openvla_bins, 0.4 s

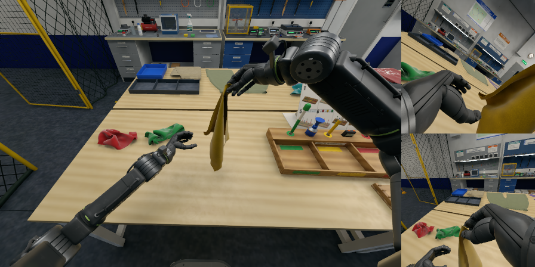R 85 -131 431, -71 49 51, 2 -71 70, 0, tips 13 37 104, 18 46 105, 3 45 104, -11 40 102, -23 42 92. L -34 26 599, 94 -7 34, 30 68 -67, 47, tips 12 -9 104, 18 -69 105, 3 -69 105, -11 -70 102, -23 -72 92. Base. Head 0 45. Camera 636, 0 -71 -71

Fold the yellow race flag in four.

128 128 128 128 128 128 0 128 128 128 128 128 128 128 128 128 128 128 128 128 128 128 144 108 129 128 120 123 151 128 128 128 128 128 128 128 128 128 128 128 128 128 128 128 128 128 128 128 128
